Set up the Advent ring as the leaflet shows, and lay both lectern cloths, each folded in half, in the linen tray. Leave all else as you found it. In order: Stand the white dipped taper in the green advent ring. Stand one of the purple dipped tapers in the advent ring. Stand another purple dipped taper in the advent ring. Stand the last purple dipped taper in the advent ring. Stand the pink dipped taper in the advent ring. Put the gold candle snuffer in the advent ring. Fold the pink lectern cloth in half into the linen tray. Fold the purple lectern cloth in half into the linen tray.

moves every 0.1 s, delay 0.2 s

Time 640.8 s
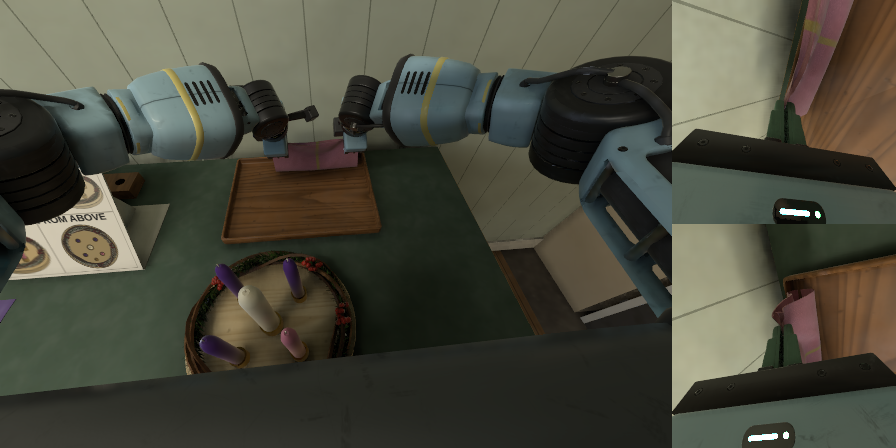C554 R510602391495578562506562422003e568538308 L467603387495578563506563422003e423538295 E494554

R501508492 L500508492
R501507492499500500500 L501508491
R501508491 L501508491
R501508491 L501508492499500500500
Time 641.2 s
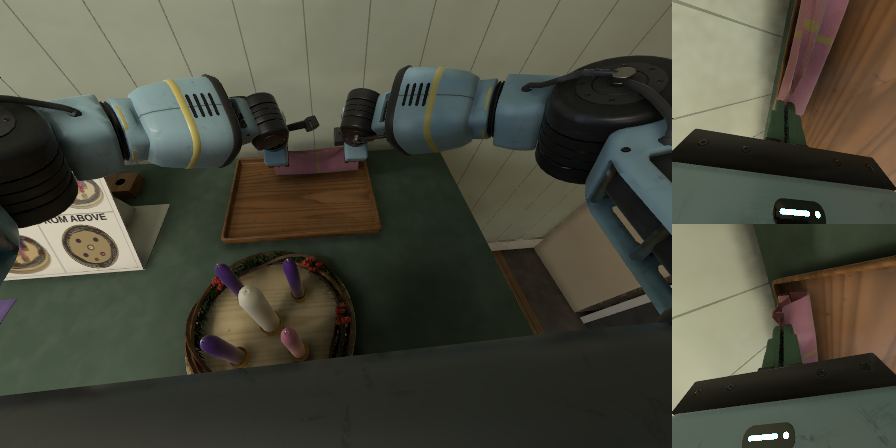C554 R511606388495579561506562421003e570538308 L467607384495578562506562422003e421538295 E494554

R501509491 L501508491
R501508492 L501508491
R501508492499500500500 L501508491
R501508491 L501508491
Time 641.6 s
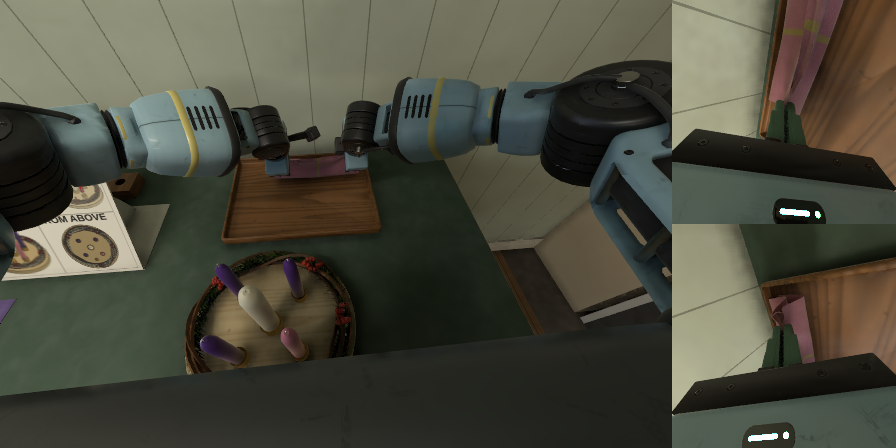C554 R511609384495579561506561421003e572539308 L467610380495579561506561421003e420539295 E494554

R501508491 L501508491499500500500
R501508491 L500508491e498499499
R501508491 L500508491
R501507491499500500500 L501507492
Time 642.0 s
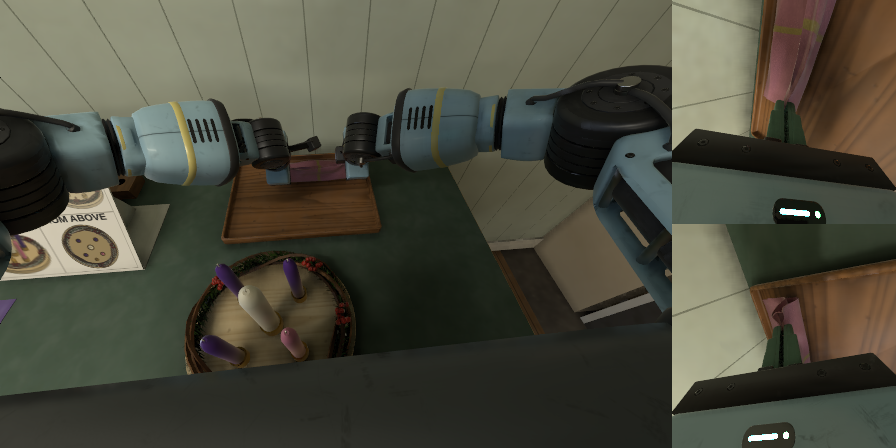C554 R511613380495580560506560420003e574540308 L467614376495579561506561421003e418540294 E494554

R501508491 L501508491
R500508492 L501508491499500500500
R500508492 L501509491
R501508492499500500500 L501509491
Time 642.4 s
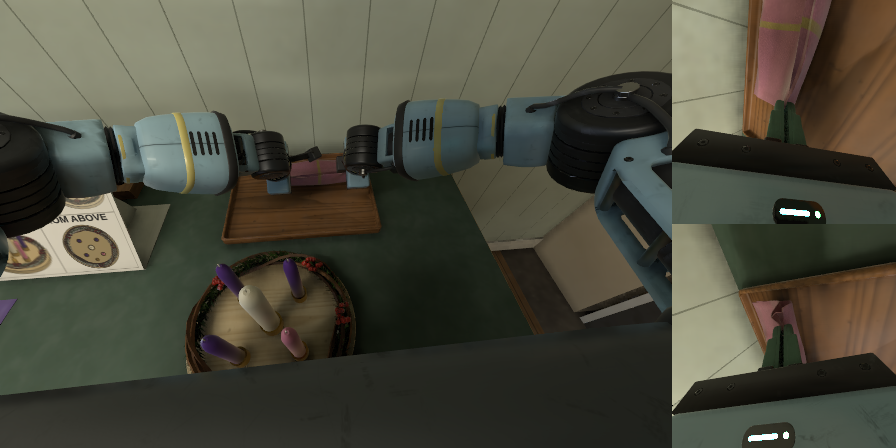C554 R512616376495580559506560420003e575541308 L468617372495580560507561421003e417541294 E494554

R501508491 L500508491
R501508490 L500507491499500500500
R501507490499500499500 L500506491
R501506491 L501506491499500500500
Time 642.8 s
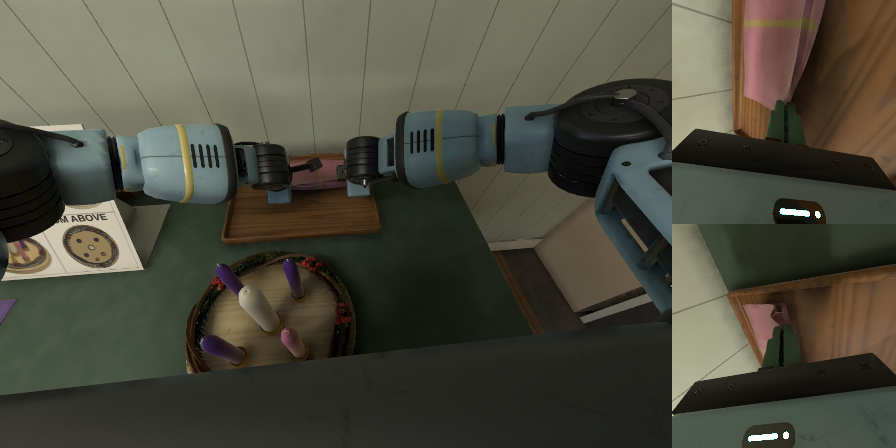C554 R512620372495581559506559419003e576543307 L468621368495580560506560420003e416543294 E494554

R500505493499500500500 L501506492
R500504495 L501504494
R500503497 L501502497
hold
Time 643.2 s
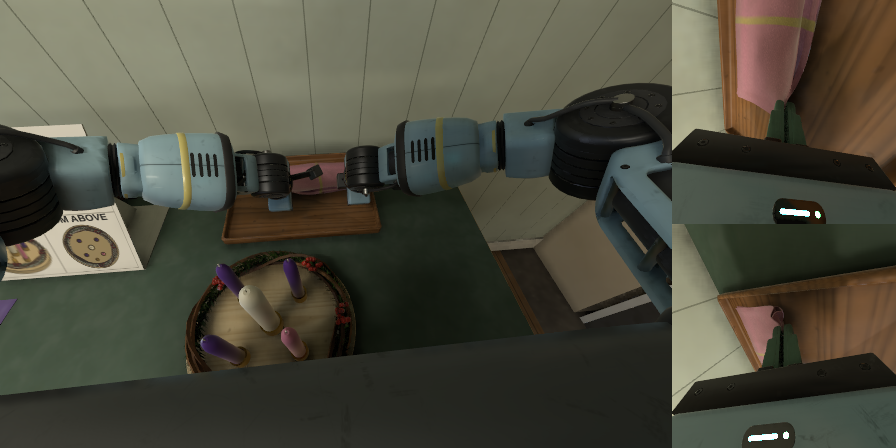C554 R512623369495582558507558419003e577544307 L468624364495581559506559419003e414544293 E494554

hold
L500500500
R500499500500500500515 L500500500500500500515
R500498500500500500507 L500499499500500500507
R501498499500500500514 L500498499500500500510
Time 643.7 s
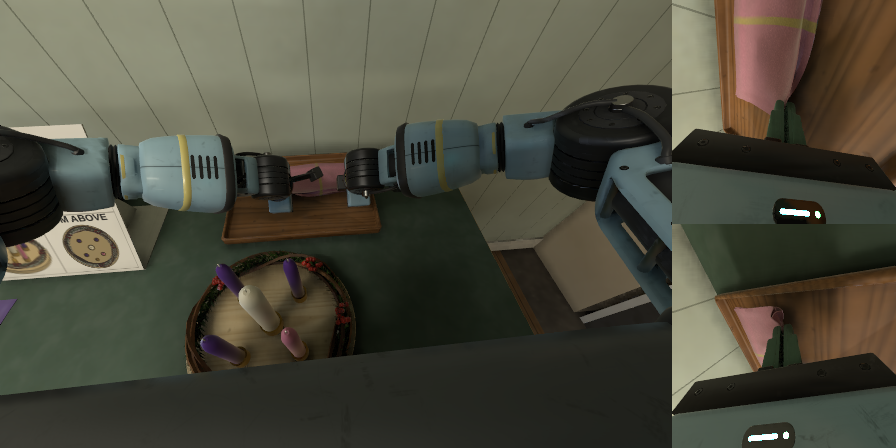C554 R512623368495582557507558419003e577544307 L468624364495581559506559419003e414544293 E494554

hold
hold
hold
hold
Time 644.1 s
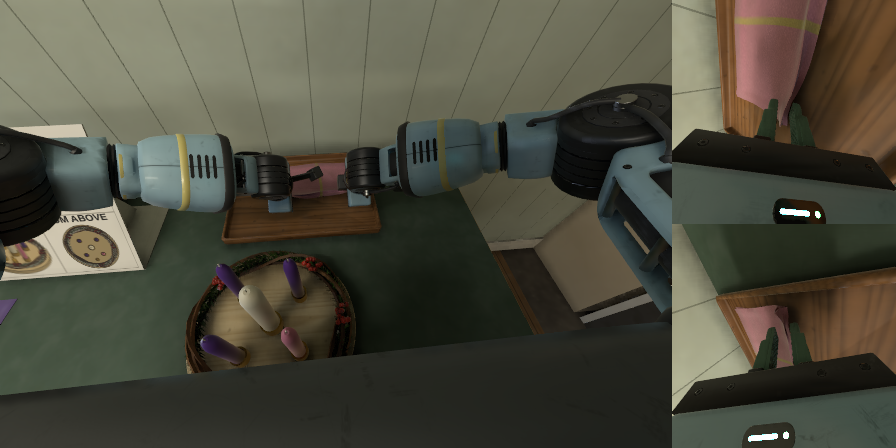C554 R513623368495582557507558419018e578544307 L468623364495581559506559419018e414544293 E494554

hold
R499499500 L500499500500500500505
R500497498500500500505 L500497498
R501493496 L500494496e498492500
R501491494e503491500 L501491494
R500489492500500500507 L501488492500500500507
R500486490 L501485490
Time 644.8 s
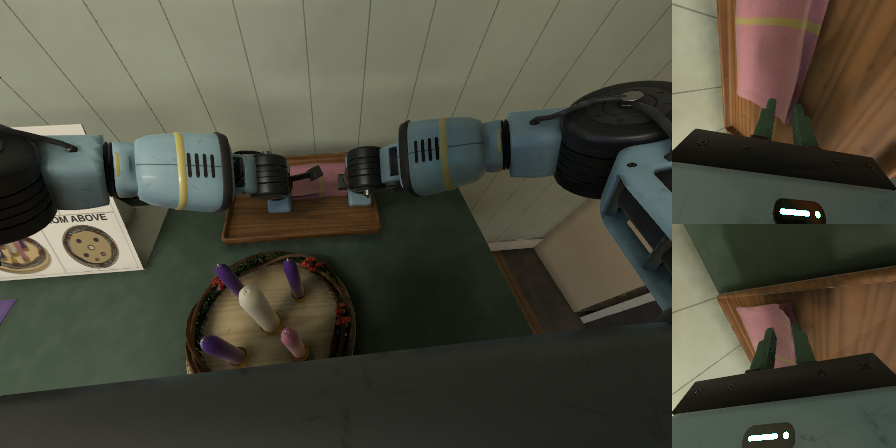C554 R513621367495582557507558419023e578542307 L468622363495581559506559419023e414542293 E494554

R501482488 L501483489499500500500
R501474489497501500500 L501474490497500500500
R501467492494500500504 L501466492494500499504
R501464493493500499500 L500464493493500499500
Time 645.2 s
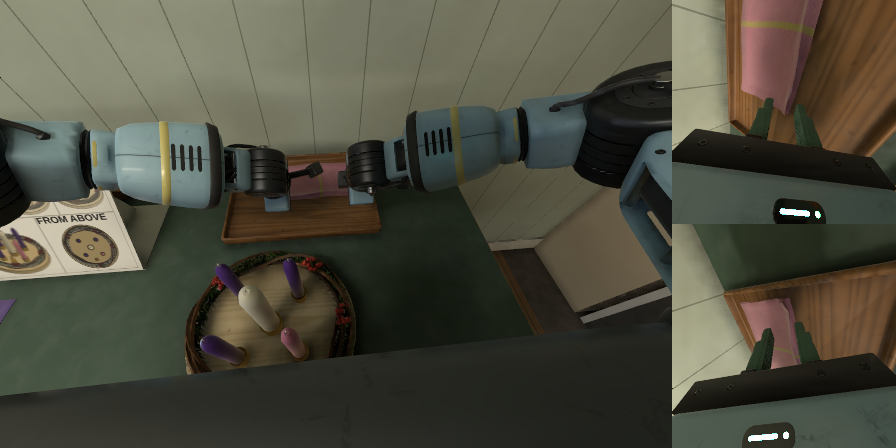C554 R513614362495582558507558419030e581537306 L469615358495581558506558419030e411537292 E494554

R501465493493500499500e503476496 L500464493493500500503e497476495
R500465493493500499500 L501465493493500500500e498476495
R500464493493500499505 L501465492493500499500e498479495
R501467489494500499500 L501467488493500499500e495483495
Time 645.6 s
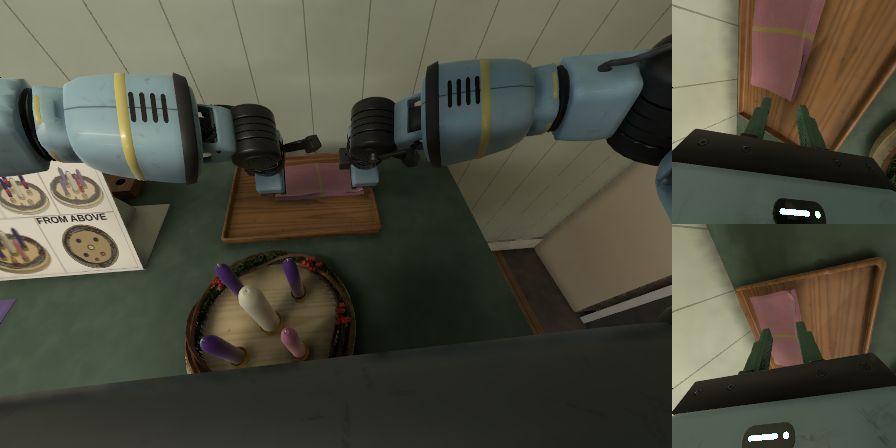C554 R513600359496587550507550414034e583528305 L469600355496586551507551414037e409528290 E494554

R501465486495500500500e502487497 L501465486495500499504e496480493
R502471481494500499500e506484494 L501471480494500500500e499490496
R503470479494500500504e505479492 L502469479495500500503e495483492
R502469478494500499500 L501470478495500500500e496480491
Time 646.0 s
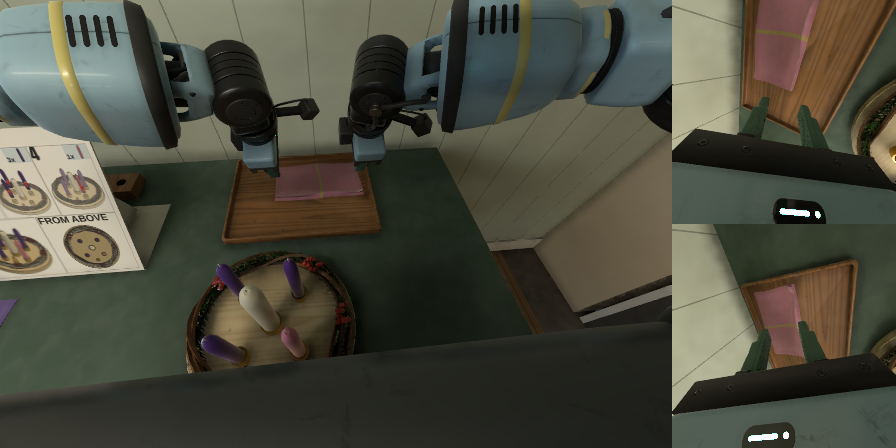C554 R513585355497591541507541409039e585521303 L469586350497591542507542410041e407519288 E494554

R502467477495500499503 L502467478495500499500e497480491
R502470477495500499500 L503470478494500499500
R502473480495500500500 L502472479494500500500
R501483488497500500500 L501482488
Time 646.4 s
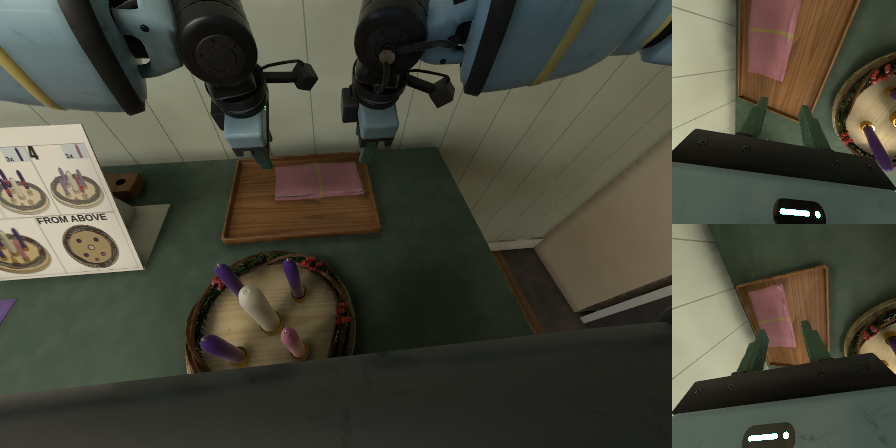C554 R514570345498594534508534406046e588511299 L470571340497594535507535407044e405511284 E494554

L501495496499500500505
hold
hold
L500500501500500500497
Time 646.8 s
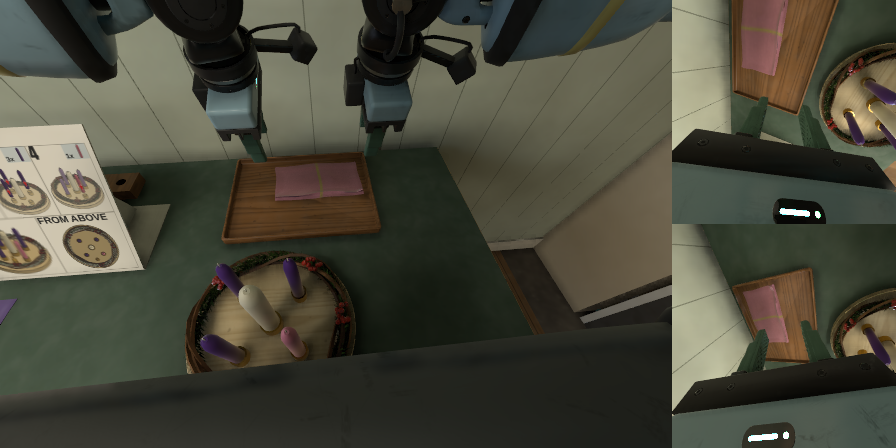C554 R515563339498596529508530405046e589508298 L471563334497595530507530405044e404507282 E494554

hold
hold
hold
B499502500
